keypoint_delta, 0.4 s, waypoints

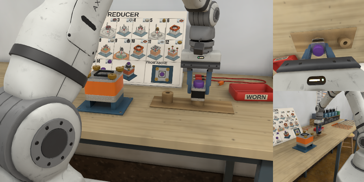R 188 281 754, 1 100 0, -97 1 22, 42. Base. Camera 334, 0 35 94, 100 1 0

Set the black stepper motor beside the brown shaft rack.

R499500500514499497487499504 B500500500
